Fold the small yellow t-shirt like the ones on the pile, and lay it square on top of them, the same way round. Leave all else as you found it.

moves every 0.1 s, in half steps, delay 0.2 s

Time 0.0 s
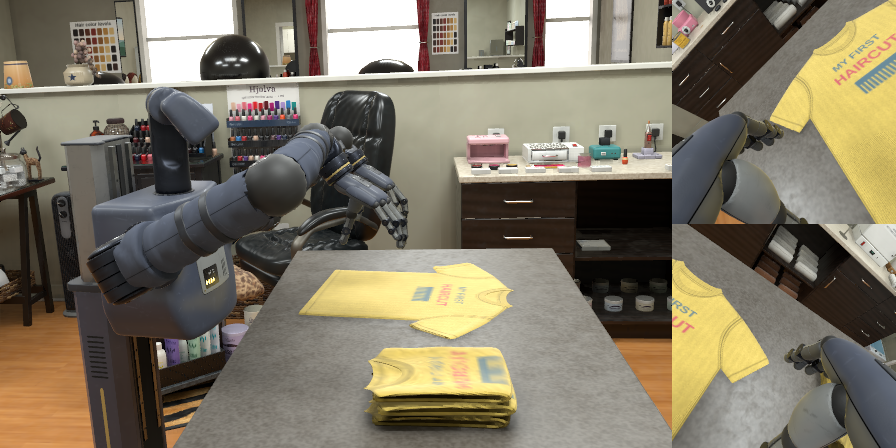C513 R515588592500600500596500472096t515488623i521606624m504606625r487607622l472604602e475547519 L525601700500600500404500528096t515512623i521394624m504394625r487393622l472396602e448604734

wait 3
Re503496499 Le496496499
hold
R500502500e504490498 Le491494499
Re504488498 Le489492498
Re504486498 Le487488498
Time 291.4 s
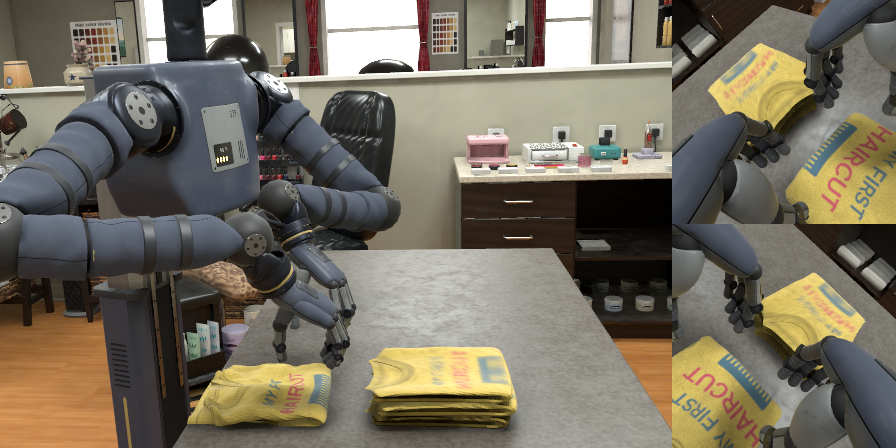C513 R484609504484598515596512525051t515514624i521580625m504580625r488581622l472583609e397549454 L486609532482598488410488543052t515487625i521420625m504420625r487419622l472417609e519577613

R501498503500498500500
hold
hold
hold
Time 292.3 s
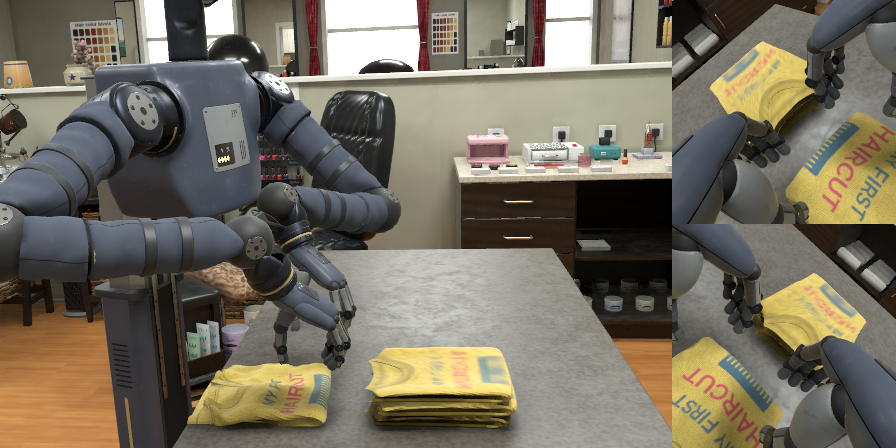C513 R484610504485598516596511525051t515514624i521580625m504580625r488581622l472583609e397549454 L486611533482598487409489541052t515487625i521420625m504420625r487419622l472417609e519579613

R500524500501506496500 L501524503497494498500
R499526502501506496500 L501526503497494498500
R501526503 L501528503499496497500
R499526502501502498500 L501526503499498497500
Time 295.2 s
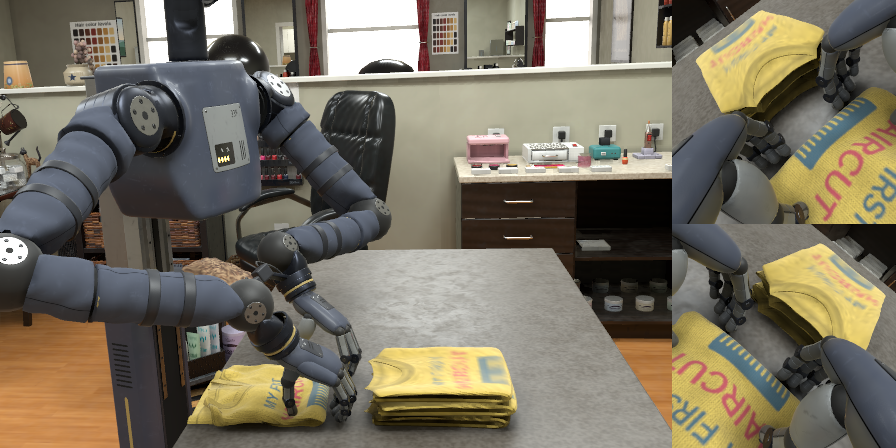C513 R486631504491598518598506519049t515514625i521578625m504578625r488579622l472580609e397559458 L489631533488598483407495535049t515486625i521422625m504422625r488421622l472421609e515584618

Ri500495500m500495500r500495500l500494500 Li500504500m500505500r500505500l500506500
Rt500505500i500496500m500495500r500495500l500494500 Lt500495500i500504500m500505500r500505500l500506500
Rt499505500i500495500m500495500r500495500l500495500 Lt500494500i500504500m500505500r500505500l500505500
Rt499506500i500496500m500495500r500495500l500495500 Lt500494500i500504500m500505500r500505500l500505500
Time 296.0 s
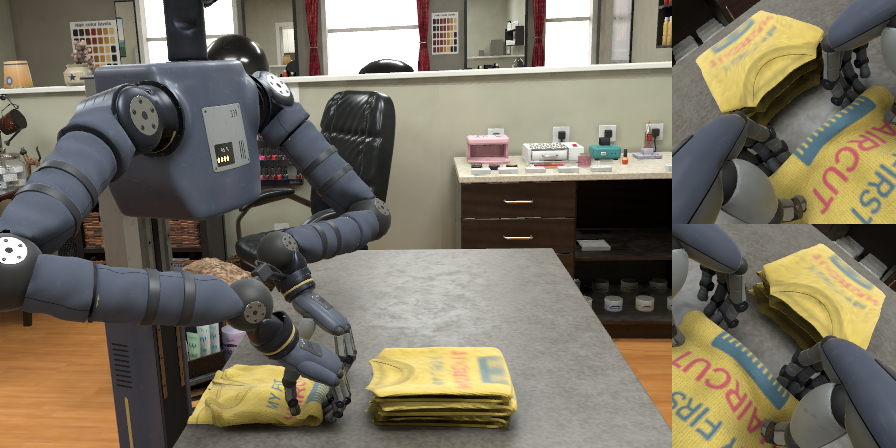C513 R486631504491598518598506519031t515520625i521566625m504565626r488566622l472566609e397559458 L488631533488598483407494535030t515479625i521433625m504435625r488434622l472435609e515584618

Ri500495500m500494500r500495500l501495500 Lt500494500i500505500m500505500r500505500l500505500
Rt499506500i500495500m500494500r500494500l500495500 Lt500494500i500505500m500505500r500505500l500505500
Rt499507500i500494500m500494500r500494500l500495500 Lt499492500i500505500m500505500r500505500l500505500
Rt499503500i500494500m500494500r500494500l500495500 Lt499492500i500506500m500506500r500505500l501505500
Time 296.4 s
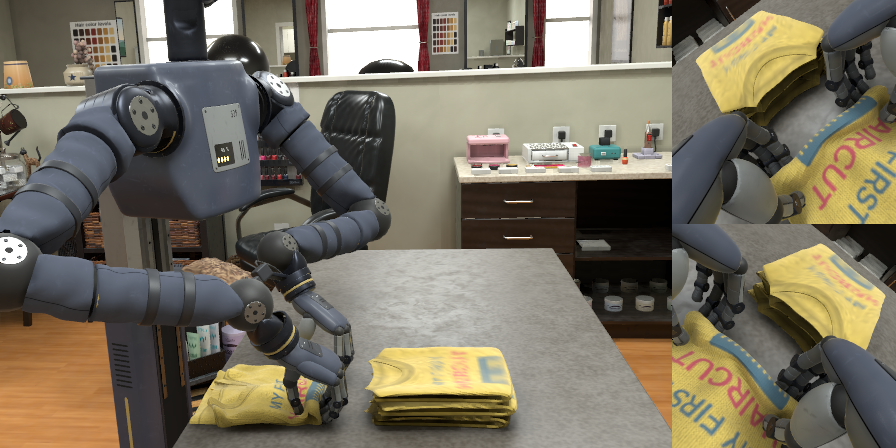C513 R486631504491598518598506519020t516524625i521560626m504558626r488559622l473559609e397559458 L488631533488598483407495535021t516476625i521439626m504441626r488441622l472442609e515584618

Ri500493499m500493499r500494500l500495500 Lt499496499i500506499m500506499r500505500l501505500
Ri500493499m500493499r500494500l500495500 Li500507500m500507499r500506500l500505500
R500504500i500493499m500493499r500494499l500495500 Li500506500m500507499r500506500
Ri500494499 Li500508498m500506499r500505500l500502500
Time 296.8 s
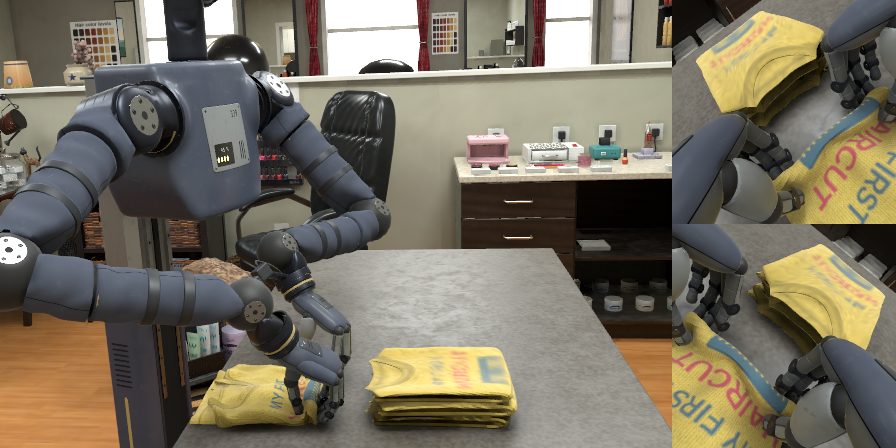C513 R486631504491598518598506519014t516524625i521554626m504552626r488552622l472553609e397559458 L488631533488598483407495535014t515474625i521444626m504446626r487447622l473448609e515584618

Rt500510498i499497499m500497498 Lt500492499i500505498m500502499
Rt500516497i499496498m500496497 L500504500t500486497i499505498m501502498
Rt500519496i499494498 Lt500483496i499506498m501503498
hold
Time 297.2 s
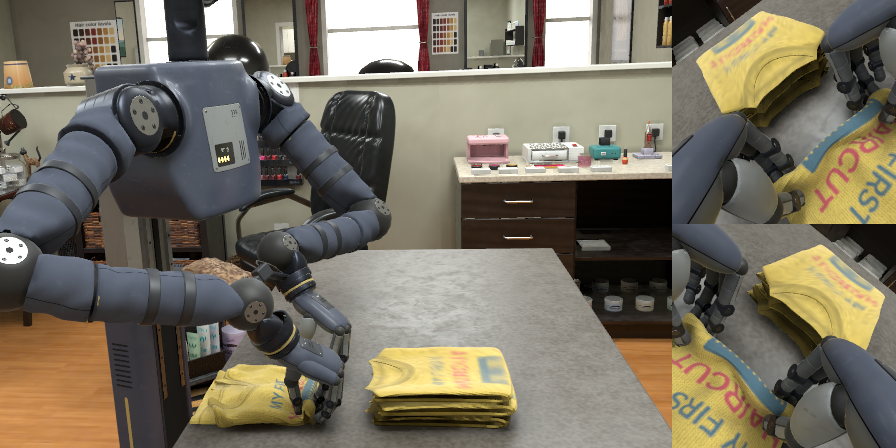C513 R486631504491598518598505519010t516525625i521550625m504549626r487547621l472549609e397559458 L489631533488598483407495535010t516474625i522449626m504450626r487452622l472451609e515584618

Rm501495498
Rm501494497 Lt500486497i499507497
hold
Lm500504498
Rt500518495i499492497m500493497 Lt500484496i499509497m500505498
Rt501524492i499489495m500492496 Lt501477493i499512496m500507497
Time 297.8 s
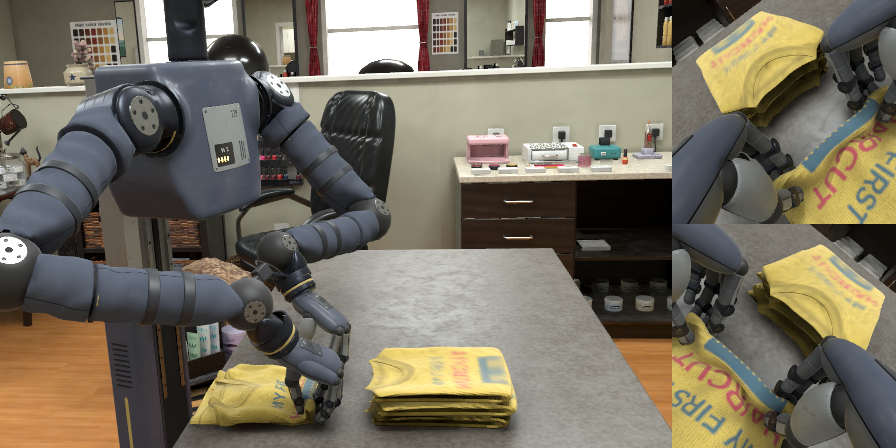C513 R486631504491598518598505519007t516528625i521550625m504550626r487547621l472548609e397559458 L488631533488598483407495535007t516471625i521449626m504449626r487453622l472451609e515584618

Rt501525492m501491496 Lt501476493i499513495
Ri499488495 Lt501476492i498513494m501508496
Rt501525492i498488495 Lt501475491i498514494
R501498498501500503500 L502498501501500503500m501508496
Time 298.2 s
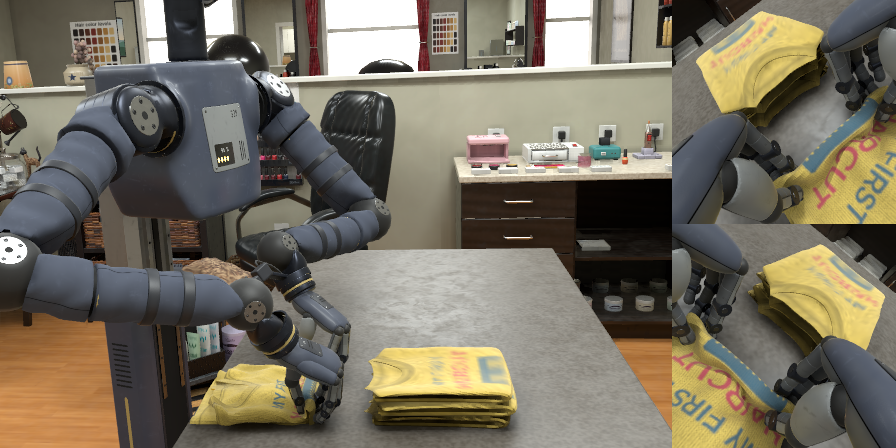C513 R486631504491598518598505519006t516529625i521550625m503550626r487547621l472548609e397559458 L488631533488598483407495535006t516470625i522450626m503450626r487453622l472451609e515584618

R500490500500500507500t501525492 L502492501501500506500t501475492
R503486499499500509500 L503486499502500508500t501475492
R504482501501500510500i500487495 L503482499501500510500m501509496e512490500
R503478499501500510500t502525492 L503478499501500510500t501474491
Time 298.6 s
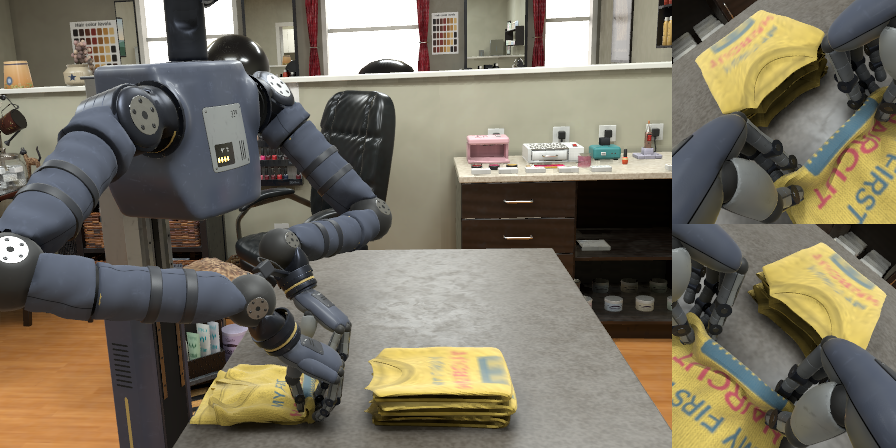C513 R486630504488598518598508519005t516530625i520550625m504550627r487547621l472548609e398559458 L488630533486598483407493535005t516471625i526451625m503450626r487452622l472451609e515584619

R503476499501500510500 L503476499501500510500t501473491
R504476498501502510500 L504474501501500510500
R506476499502502511500t501526491 L506474502501500510500
R506478499502500511500 L507476500502502511500
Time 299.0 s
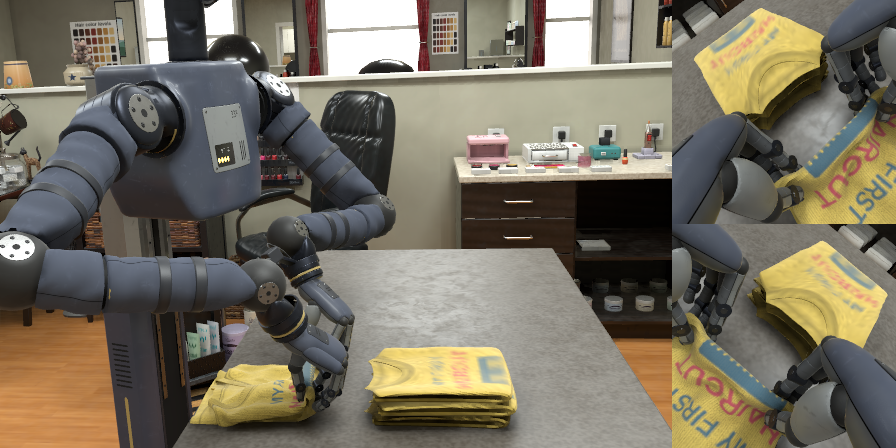C513 R486626504481596519597515519005t516529625i522549625m504550627r487547621l472548609e400559457 L489625533479596484407485535004t516471625i526452625m502451626r487453622l472451609e517582619

R506478499501500510500 L508478498502502511500
R508480498501500510500 L509478497501500510500
R510482499501500510500 L511480498499500509500
R510482499501500510500 L510484499500502507500
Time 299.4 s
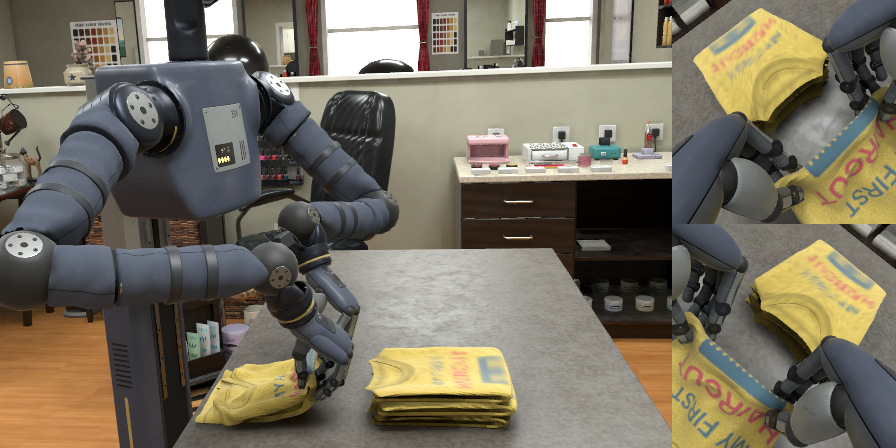C513 R487620503474594520596523519005t516529625i522549625m504549627r487547621l472548609e404558456 L490620533470594485409477535004t516471625i526452625m502451626r487453622l472451609e519581620

R507484500500500507500 L507486500500502507500i494511495
L503492499
hold
hold
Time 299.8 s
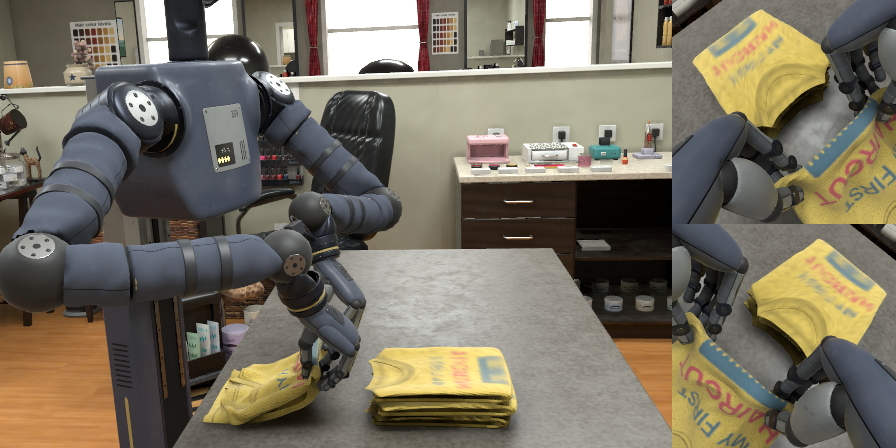C513 R489617503468593520594528519005t516529625i522549625m504549627r487547621l472548609e408559456 L492616533466593485411472536004t516471625i525452625m502451626r487453622l472451609e520579621

R500500500
hold
R501498498 L502498501
R504492498501500503500 L504492501501500503500
R507486497 L508484498e509488497
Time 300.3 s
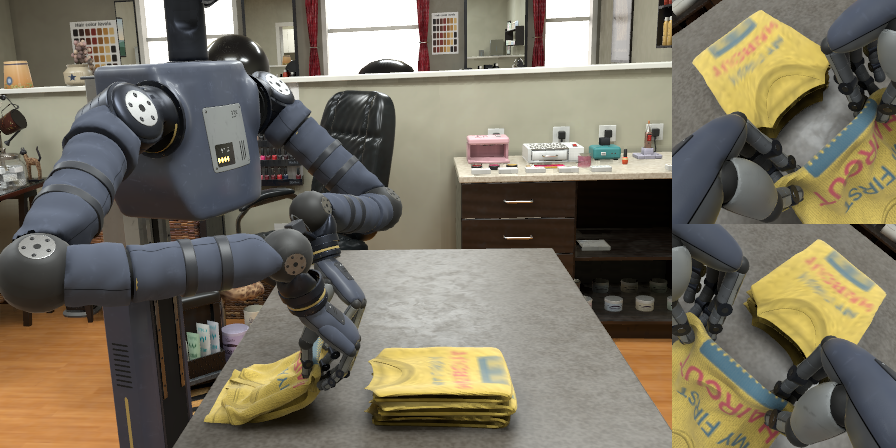C513 R489617503468593520594528519005t516529625i522549625m504549627r487547621l472548609e408559456 L492616532465593485411472536004t516471625i524451625m502451626r487453622l472451609e520579621

R510482499501500503500 L509482497501500503500e511486495
R513480499 L511482498501500503500
R514480497501500503500 L514482497501500503500
R514480497499502504500 L514480497501500503500
